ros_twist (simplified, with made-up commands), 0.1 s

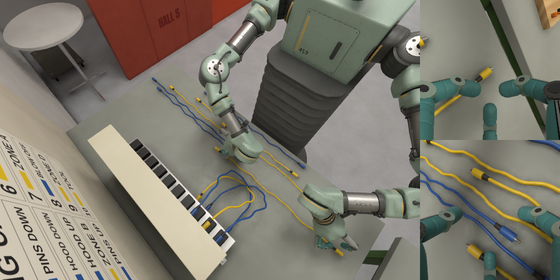R 422 -91 37, -23 -57 -79, -1 81 -59, 80, tips 0 -48 146, 42 24 147, -41 24 146. L 462 441 66, -4 67 -74, -4 74 67, 26, tips 0 21 133, 18 -11 133, -18 -11 133. Base. Camera 760 177 839, -31 -36 -88, -71 70 -3

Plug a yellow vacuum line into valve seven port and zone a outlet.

right_twist: {linear: {x: 0.081, y: 0.001, z: 0.029}, angular: {x: 0.00, y: 0.00, z: 0.00}}
right_gripper: {position: 0.080}
right_thumb: {thumb_x: 0.000, thumb_y: 0.000, thumb_z: 0.000}
right_index: {index_x: 0.000, index_y: 0.000, index_z: 0.000}
right_middle: {middle_x: 0.000, middle_y: 0.000, middle_z: 0.000}
left_twist: {linear: {x: 0.001, y: 0.004, z: -0.012}, angular: {x: -0.02, y: 0.02, z: -0.06}}
left_gripper: {position: 0.026}
left_thumb: {thumb_x: 0.000, thumb_y: 0.000, thumb_z: 0.000}
left_index: {index_x: 0.000, index_y: 0.000, index_z: 0.000}
left_middle: {middle_x: 0.000, middle_y: 0.000, middle_z: 0.000}
cmd_vel: {linear: {x: 0.000, y: 0.000}, angular: {z: 0.00}}
